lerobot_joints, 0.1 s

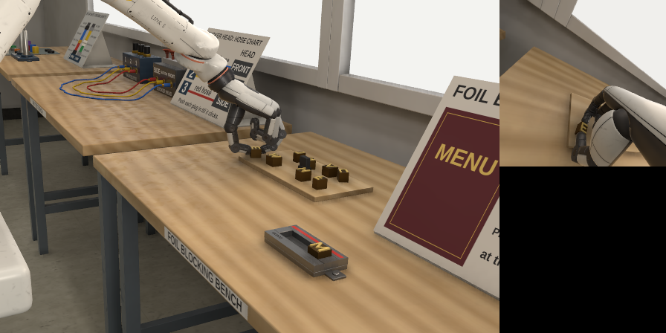R joints -22 35 85 -58 46 65, 766 191 18, 4 -2 -100, 91 -41 5, 9, tips 25 44 154, 26 85 156, 9 62 90, -14 59 81, -31 59 73. Torso joints 425. Camera 52 -937 393, 50 81 -29, 86 -52 3
{"j1.pos": -22.2, "j2.pos": 34.5, "j3.pos": 85.4, "j4.pos": -58.0, "j5.pos": 46.4, "j6.pos": 65.0, "grip.pos": 7, "thumb_x.pos": 24.6, "thumb_y.pos": 43.7, "thumb_z.pos": 154.0, "index_x.pos": 25.6, "index_y.pos": 85.5, "index_z.pos": 155.9, "middle_x.pos": 9.2, "middle_y.pos": 62.5, "middle_z.pos": 89.9, "ring_x.pos": -14.3, "ring_y.pos": 58.6, "ring_z.pos": 80.8, "little_x.pos": -30.8, "little_y.pos": 59.1, "little_z.pos": 73.0, "t1.pos": 425.2}

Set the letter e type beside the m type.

{"j1.pos": -22.2, "j2.pos": 34.2, "j3.pos": 85.1, "j4.pos": -57.6, "j5.pos": 46.9, "j6.pos": 64.1, "grip.pos": 0, "thumb_x.pos": 25.6, "thumb_y.pos": 49.0, "thumb_z.pos": 151.8, "index_x.pos": 26.4, "index_y.pos": 80.2, "index_z.pos": 153.4, "middle_x.pos": 9.3, "middle_y.pos": 64.3, "middle_z.pos": 89.3, "ring_x.pos": -14.2, "ring_y.pos": 60.5, "ring_z.pos": 79.1, "little_x.pos": -30.2, "little_y.pos": 59.1, "little_z.pos": 72.6, "t1.pos": 425.3}
